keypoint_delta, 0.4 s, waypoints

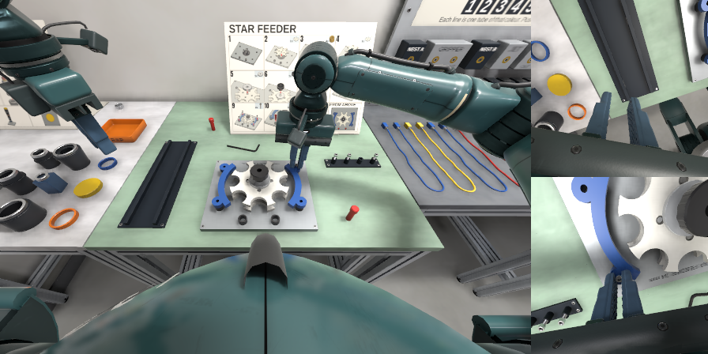R 75 318 327, -2 100 2, -99 -2 10, 8. L -290 211 265, 1 100 -1, 82 -1 -57, 22. Base. Head 0 49. Camera 371, 0 75 66, 100 0 0

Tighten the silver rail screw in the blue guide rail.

R501500500483500486518500514 L500500500 E499500
